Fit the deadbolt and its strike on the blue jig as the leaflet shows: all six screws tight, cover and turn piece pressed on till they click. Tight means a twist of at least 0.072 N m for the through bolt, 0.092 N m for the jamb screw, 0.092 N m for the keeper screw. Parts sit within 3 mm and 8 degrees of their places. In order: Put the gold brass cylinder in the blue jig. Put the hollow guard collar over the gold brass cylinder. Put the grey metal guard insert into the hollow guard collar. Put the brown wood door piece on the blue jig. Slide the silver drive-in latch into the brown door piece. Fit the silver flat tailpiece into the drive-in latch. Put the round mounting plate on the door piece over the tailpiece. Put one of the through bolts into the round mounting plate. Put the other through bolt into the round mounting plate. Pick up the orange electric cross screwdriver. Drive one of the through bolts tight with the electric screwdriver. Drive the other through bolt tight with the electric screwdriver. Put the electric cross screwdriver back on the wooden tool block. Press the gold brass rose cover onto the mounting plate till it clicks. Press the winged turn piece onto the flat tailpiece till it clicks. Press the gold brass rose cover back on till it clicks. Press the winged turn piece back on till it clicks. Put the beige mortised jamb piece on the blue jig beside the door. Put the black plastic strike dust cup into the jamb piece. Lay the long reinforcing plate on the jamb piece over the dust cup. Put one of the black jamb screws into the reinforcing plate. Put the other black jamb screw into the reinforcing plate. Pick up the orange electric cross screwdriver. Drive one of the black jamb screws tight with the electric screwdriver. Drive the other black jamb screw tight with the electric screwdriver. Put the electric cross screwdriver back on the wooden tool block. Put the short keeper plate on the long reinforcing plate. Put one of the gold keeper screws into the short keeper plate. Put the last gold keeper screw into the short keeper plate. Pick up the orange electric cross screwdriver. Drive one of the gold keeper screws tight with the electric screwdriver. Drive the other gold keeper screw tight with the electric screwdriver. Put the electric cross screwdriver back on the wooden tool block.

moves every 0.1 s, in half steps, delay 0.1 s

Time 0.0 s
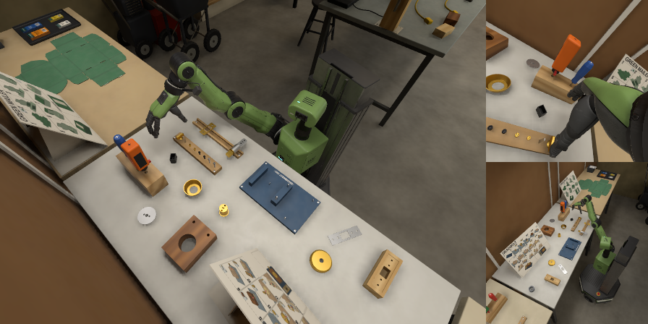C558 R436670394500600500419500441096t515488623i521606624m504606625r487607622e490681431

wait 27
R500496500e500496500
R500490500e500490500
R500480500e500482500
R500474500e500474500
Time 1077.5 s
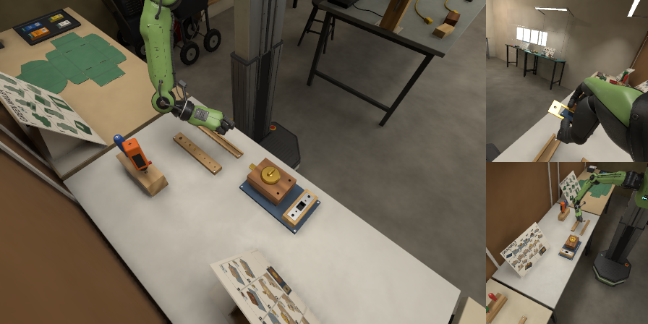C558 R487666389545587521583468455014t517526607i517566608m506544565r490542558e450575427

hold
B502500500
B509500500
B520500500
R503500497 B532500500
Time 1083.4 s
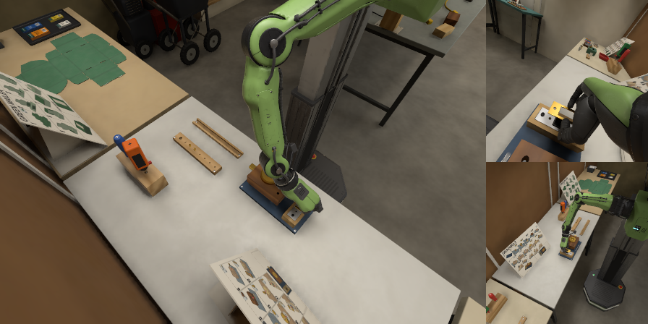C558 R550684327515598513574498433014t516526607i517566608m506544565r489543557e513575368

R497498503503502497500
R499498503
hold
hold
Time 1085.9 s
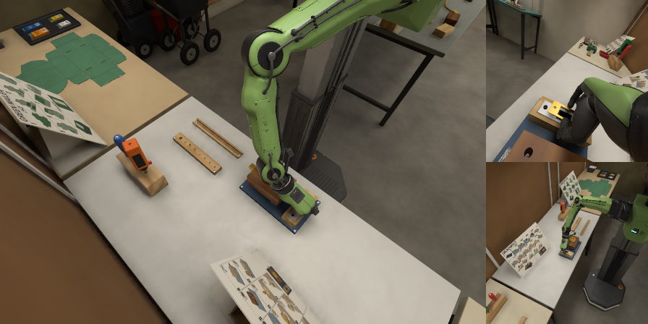C558 R549691328516598513574497433014t518526607i517566608m506544565r489543557e513582369

R500500500496494499500
Rt498502499i501494497
R502500499498498501500
hold
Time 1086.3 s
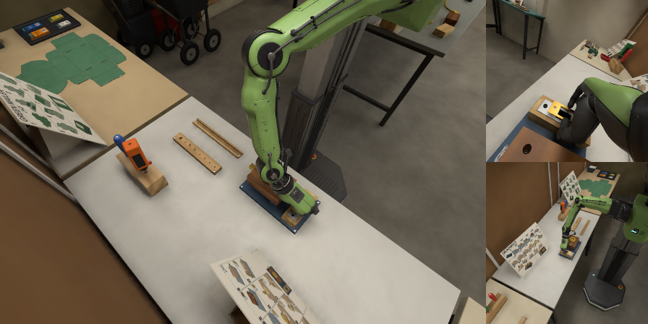C558 R549691327516598511576495435014t517526607i517566608m506544565r489543557e513583369

R500500500
hold
R500500500
R500504500e499506498
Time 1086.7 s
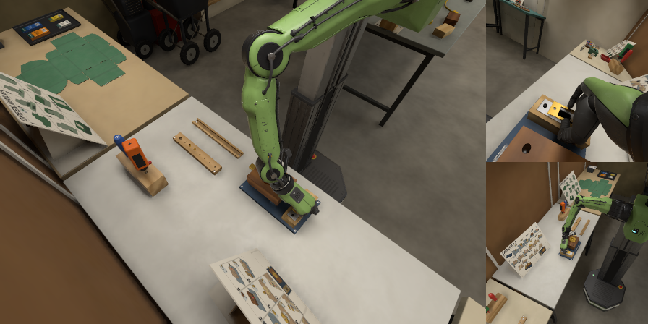C558 R549691327516598510576495435014t517526607i517566608m506544565r489543557e513583369

R500510500e499510498
R500510500
hold
hold
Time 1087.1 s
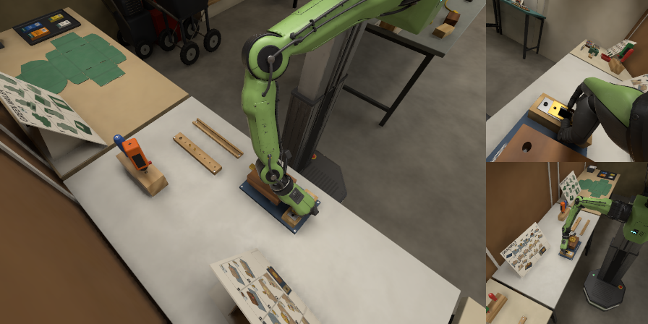C558 R549693327516598510576495435014t517526607i517566608m506544565r489543557e513584369

hold
hold
hold
hold
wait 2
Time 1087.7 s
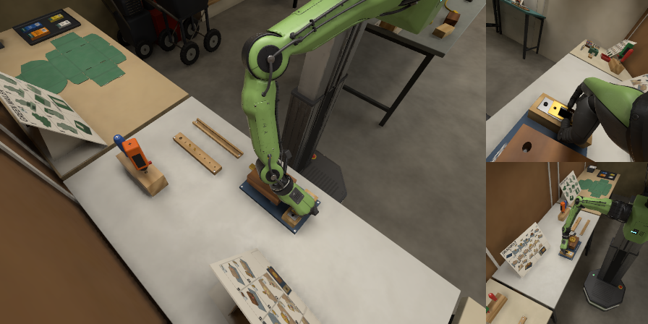C558 R549693327516598510576494435014t517526607i517566608m506544565r489543557e513584369

R503500501503500501500
R503500501503500503500
R502498499504502505500
R500498500504502505500
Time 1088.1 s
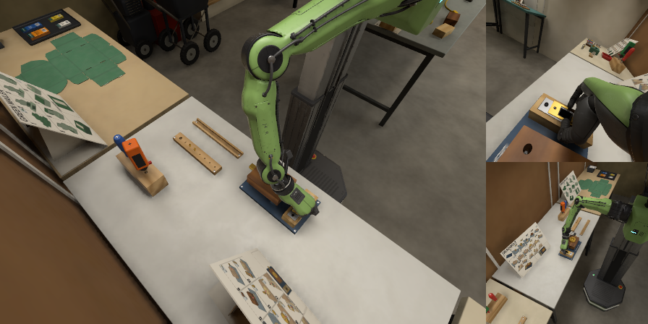C558 R549693327514598512576497435014t517526607i517566608m506544565r489543557e513583368

R501498502504502505500t500503498i501495498
R501500502503504503500
hold
R500500500501500502500
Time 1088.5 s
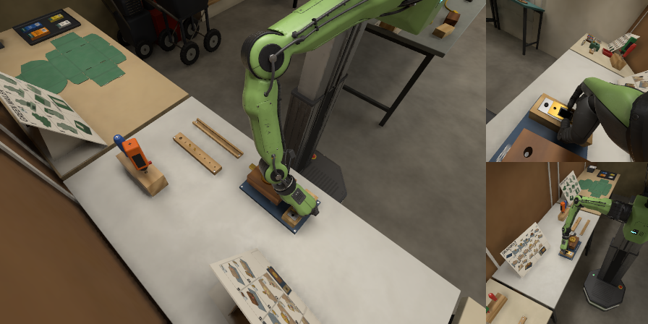C558 R549692328512598514574500433014t517526607i518566608m506544565r489543557e513582367

hold
hold
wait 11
R501502502
R501506502
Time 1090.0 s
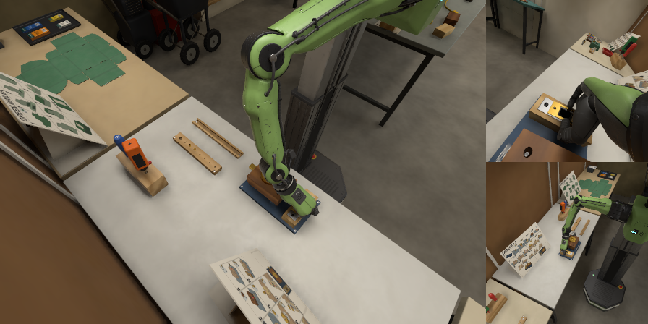C558 R549693328511598514575501433014t517526607i518566608m506544565r489543557e513582367

R500508500
hold
hold
hold
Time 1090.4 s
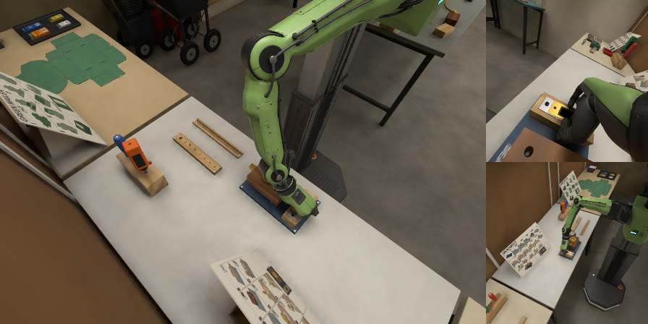C558 R549693328511598514575501434014t517526607i518566607m506544565r489543557e513583367

hold
hold
hold
hold
hold
hold
hold
hold
R498500501
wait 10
R498500501498500501500
R498500501498498501500
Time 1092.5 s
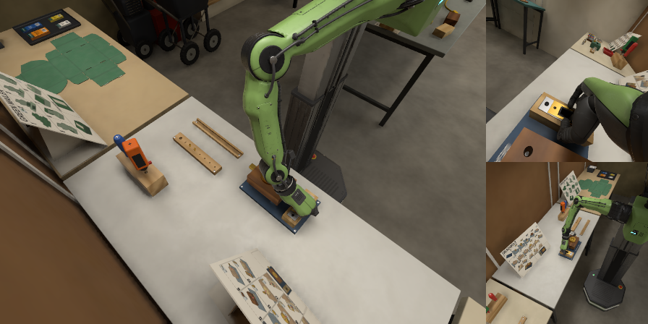C558 R549693328511598514575501434014t517526607i518566608m506544565r489543557e513583367

R498498501500498500500
hold
hold
R502500499500498500500
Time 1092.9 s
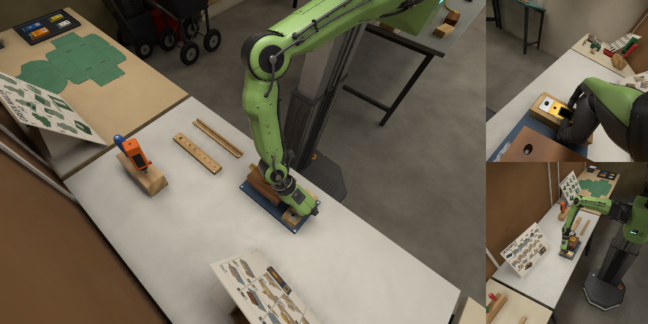C558 R549693328511598514575500434014t517526607i518566608m506544565r489543557e513582367

hold
hold
R500498500
hold
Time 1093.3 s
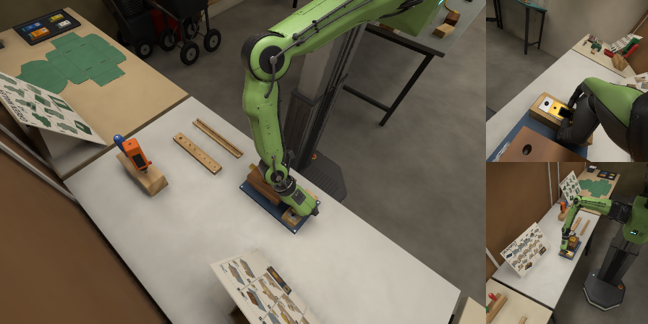C558 R549693328511598514576500435014t517526607i518566608m506544565r489543557e513582366

hold
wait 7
R501500502
R501502502500502500500
hold
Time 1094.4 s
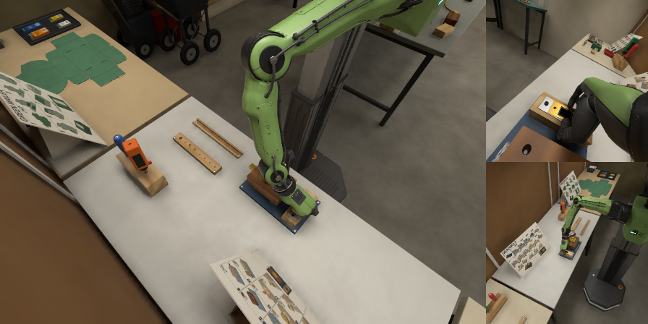C558 R549693328511598514576501435014t517526607i518566608m506544565r489543557e513582367

hold
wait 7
Rt500501499i500498499
Rt501500500i500499500
Rt500498500i500502500
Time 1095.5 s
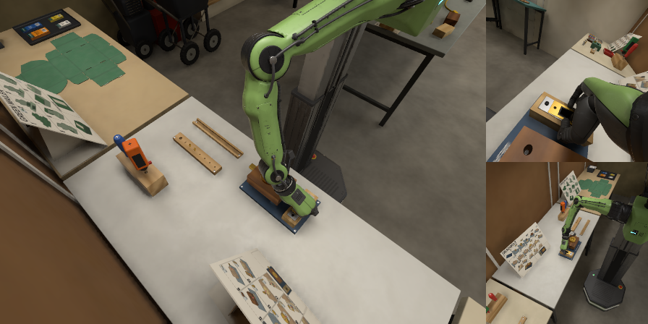C558 R549693328511598514576501435014t518526607i517566608m506544565r489543557e513582367

Rt499497500i500503500
Rt499495500i500506500
Ri499505500m500499505r500498504
Rt500498500m500499507r501498506
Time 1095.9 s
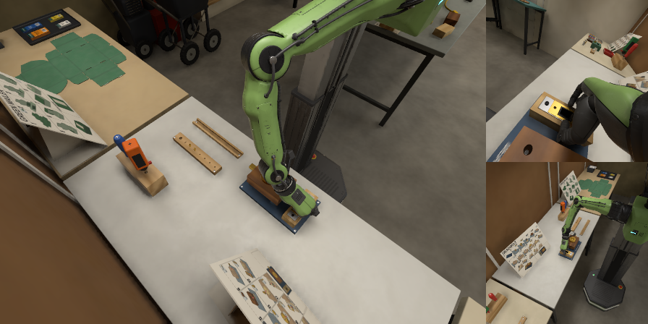C558 R549693328511598514576501435021t517521607i517571608m506544566r489542558e513582367

Rm500499507r501498507
Rm500500505
Rr500500503
hold
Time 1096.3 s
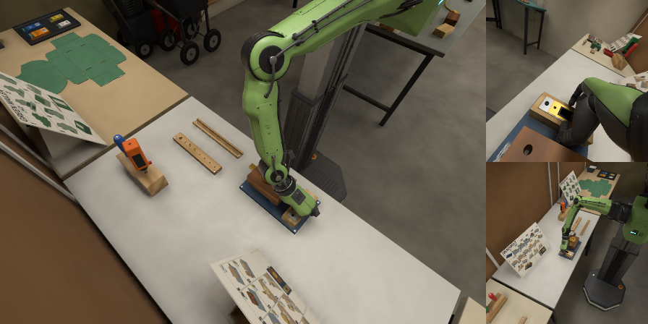C558 R549693328511598514576501435022t517521607i517572608m506543574r490540565e513582367

Rr500500501
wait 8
R500496500
R500482500e501482502
R500466500e500466500
R501456502e500456500
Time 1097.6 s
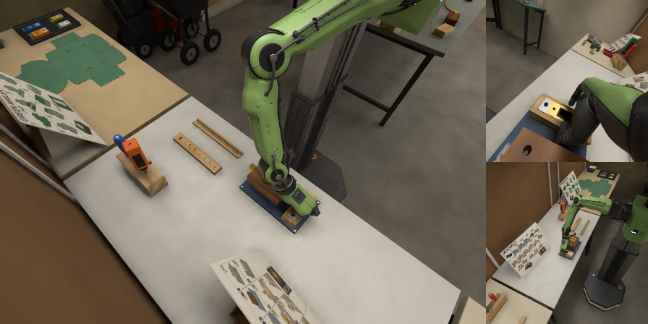C558 R549690328511598514576501434022t517521607i517572608m506543574r490540566e513579367

R501458502e499460503
R501472502
hold
hold
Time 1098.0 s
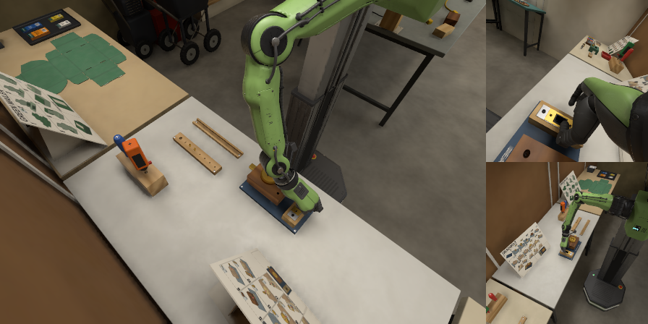C558 R549684328511598514576501434022t517521607i517572608m506543574r490540566e513573367

hold
hold
hold
R508500498498502501500
R516500491497502503500
